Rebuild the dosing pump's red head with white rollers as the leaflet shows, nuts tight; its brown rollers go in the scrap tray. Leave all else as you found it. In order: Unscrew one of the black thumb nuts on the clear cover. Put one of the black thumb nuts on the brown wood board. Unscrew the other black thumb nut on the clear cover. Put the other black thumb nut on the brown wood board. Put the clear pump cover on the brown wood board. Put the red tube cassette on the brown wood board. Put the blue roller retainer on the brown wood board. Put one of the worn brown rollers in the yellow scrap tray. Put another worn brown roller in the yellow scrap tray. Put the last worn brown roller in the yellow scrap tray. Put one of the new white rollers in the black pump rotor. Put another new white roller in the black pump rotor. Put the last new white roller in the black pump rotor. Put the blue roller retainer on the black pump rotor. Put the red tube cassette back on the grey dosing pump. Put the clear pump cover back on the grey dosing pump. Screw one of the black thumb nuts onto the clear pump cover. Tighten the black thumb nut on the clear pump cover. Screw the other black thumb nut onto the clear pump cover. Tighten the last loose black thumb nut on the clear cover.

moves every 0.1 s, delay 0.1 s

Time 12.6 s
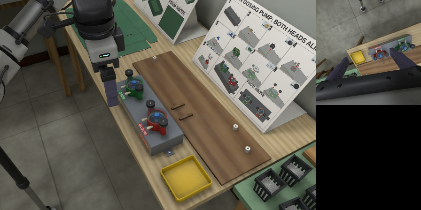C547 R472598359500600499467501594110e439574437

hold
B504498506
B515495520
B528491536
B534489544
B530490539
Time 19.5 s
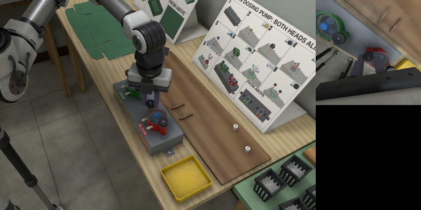C547 R494649393499600501599501486026e433581459

R500500499500468500508
hold
hold
hold
R500500499
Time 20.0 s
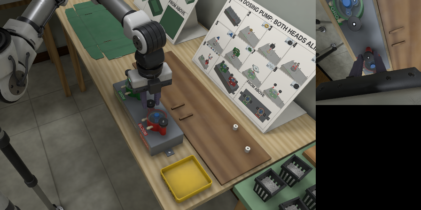C547 R494649393499600501594501534036e433580458

R500500500500504500500
R500500500500523500500
R500500500499543500500
R500500500500553500500e503520506
R500500500500555500500
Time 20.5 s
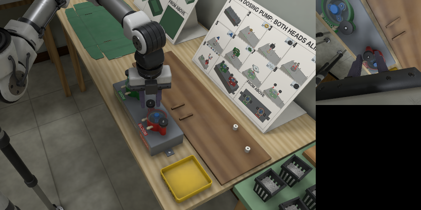C547 R493649393499600500600501501034e433583459

R500500500500555500500
R500500501500555500500
R499500500500555500500
R500500500500555500500e503518503
R500500500500555500500
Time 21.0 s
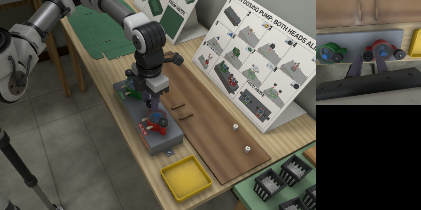C547 R494649393500600501551501414034e435592461

R500500500500555500500
R500500500500555500500
R499500500500555500500
R500500500500555500500
R500500500500555500500
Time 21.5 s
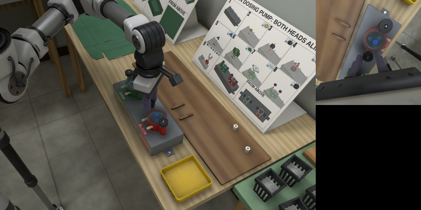C547 R494649393501600500452501412034e436600462

R500501500500555500500e503514500
R500501500500555500500e501504500
R500501500500555500500e499495500
R500500500500555500500
R500500500500555500500
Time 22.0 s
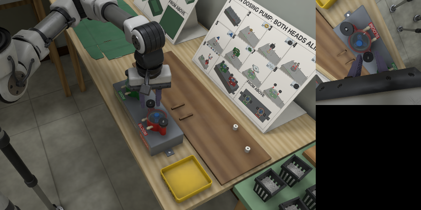C547 R494649393501600499400501497034e437603462

R500500500500555500500e499497500
R500500500500554500500e498491500
R500499501500554500500
R500500501500555500500
R500500500500555500500e501505500
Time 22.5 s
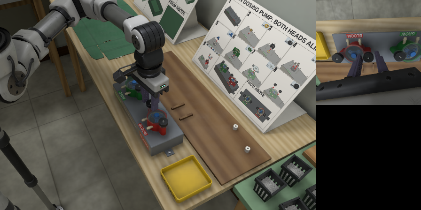C547 R494649392500600499447501585034e437603462

R500500499500555500500e499492500
R500499500501552500466
R499500501501533500500
R499501500500513500500
hold
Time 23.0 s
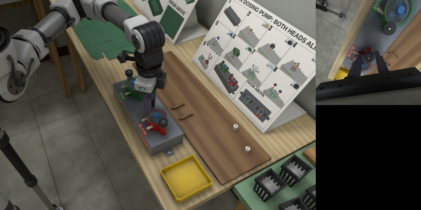C547 R493649392499600500534501594033e437603462

hold
hold
hold
R500500499500477500500
R500500498500454500500
R500500498500445500500
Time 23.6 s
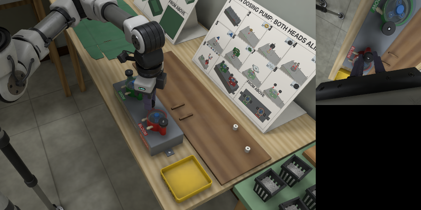C547 R493649393499600500523500597025e437603462

R500500498500444500500
R500500499500444500500
R500500499500445500500
R500500499500445500500
R500500499500445500500
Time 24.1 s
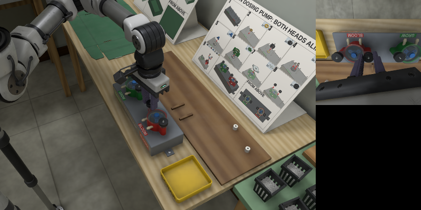C547 R494649392500600499428501569025e436596462

R500500499500445500500
R500500499500445500500
R500500500500445500500
R500500500500444500500
R500500500500444500500
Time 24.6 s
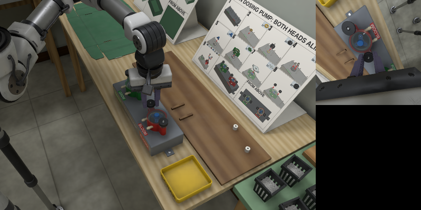C547 R495649392501600500404501473025e434587460

R500500500500445500500e498490497
R500500500500445500500e499498499
R500500500500445500500
R499500500500445500500e500501500
R499500500500445500500e501503500
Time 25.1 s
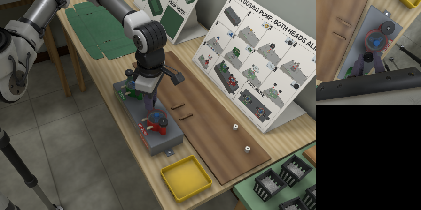C547 R495649393501600500475501403025e433581459

R499500500500445500500e501503500
R499500500500444500500e501503500
R499500499500444500500
R499500499500445500500e501501500
R499500499500445500500e501503500
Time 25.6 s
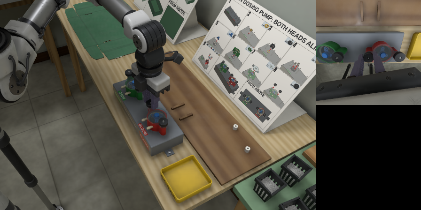C547 R494649394500600501572500430025e433581459

R499500499500445501500
R499500499500445501500e499488496
R499500499500449500514e501500500
R499500499500468500509
hold
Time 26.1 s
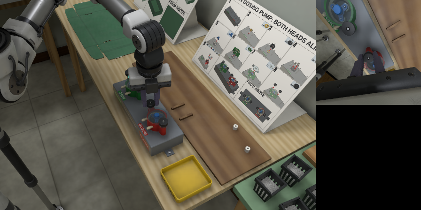C547 R493649393499600501597500525025e432580458

R500500499500498500500
hold
hold
R500500500500504500500
R500500500500524500500e502512503
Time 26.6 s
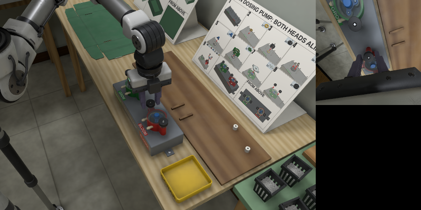C547 R493649393499600501594500535034e432580458

R500500500500544500500
R500500500500553501500
R500500499500555500500
R500500499500555500500
R500500500500555500500e504518503
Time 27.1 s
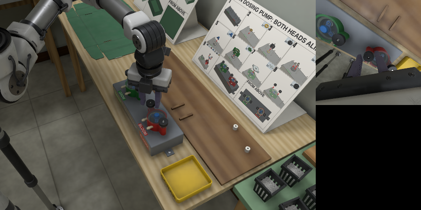C547 R493649393500600501592501460034e434587460

R501500500500555500500
R500500500500555500500
R500500500500555500500
R500500500500555500500
R500500500500555500500e504517501
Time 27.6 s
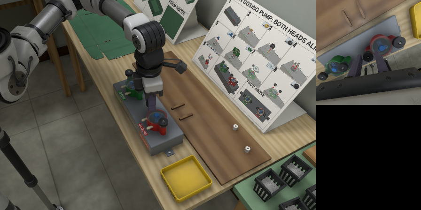C547 R494649393500600501512501401034e436596462

R500500500500555500500
R500500500500555500500
R500500500500555500500
R500500499500555500500
R500501500500555500500e499496500
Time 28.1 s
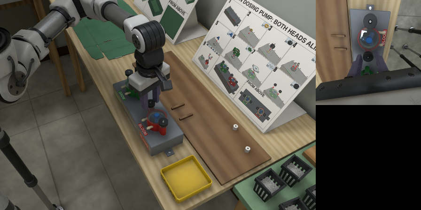C547 R494649393501600500420501439034e437603462

R500501500500555500500
R500500500500555500500
R500500500500555500500
R500500501500555500500e498493500
R500500500500555500500
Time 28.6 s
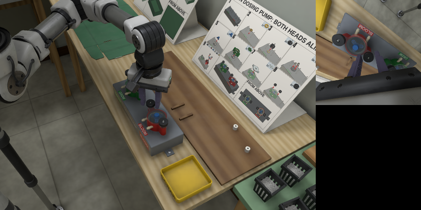C547 R494649392501600499408501538034e438605462

R500500499500554500500
R500501499500555500500e503508499
R500500500500555500500e498491500
R500499501500555500500
R500500501500551500485e500501500
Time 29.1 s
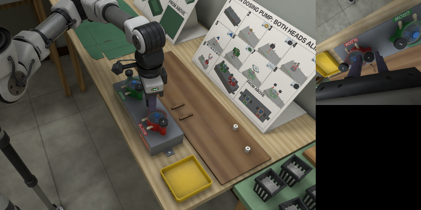C547 R494649392499600499486501599034e437603462

R500501500500533500500
R500501500500513500500
hold
hold
R500500499500500500500
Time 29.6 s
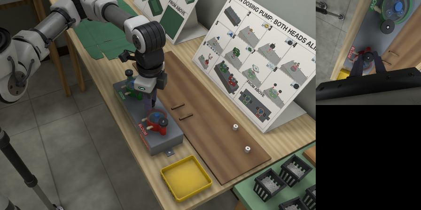C547 R494649392499600499536501593026e437604462

hold
hold
R500500499500500500490
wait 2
R500500499500477500500
R499500499500454500500
R499499499500445500500
R499499499500444500500
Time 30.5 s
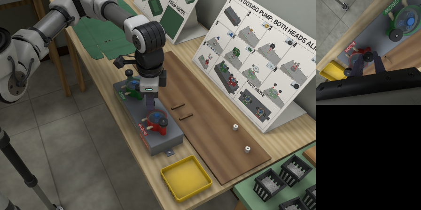C547 R494649392499600499493501600026e437602462

R499499499500444500500
R499499499500444500500
R499499499500444500500
R499499499500444500500
R499499499500444500500
